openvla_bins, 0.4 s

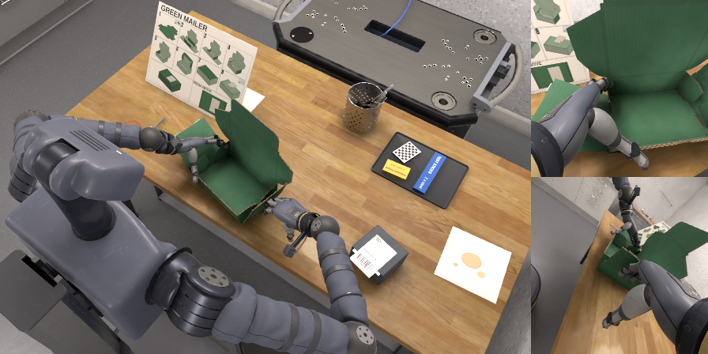R 38 138 1387, -17 38 91, -65 -74 19, 92, tips 15 -8 124, 21 97 125, 4 102 126, -13 102 121, -28 102 104. L -177 -37 1534, 46 73 50, -60 67 -43, 96, tips 29 32 112, 22 -130 108, 1 -131 109, -12 -130 105, -31 -125 83. Base. Camera 2063, 0 -55 -83

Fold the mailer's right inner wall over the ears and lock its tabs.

123 114 136 169 96 149 214 128 132 129 128 126 128 128 125 128 128 126 128 128 126 129 128 128 128 128 128 128 255 128 128 128 128 128 128 128 128 128 128 128 128 128 128 128 128 128 128
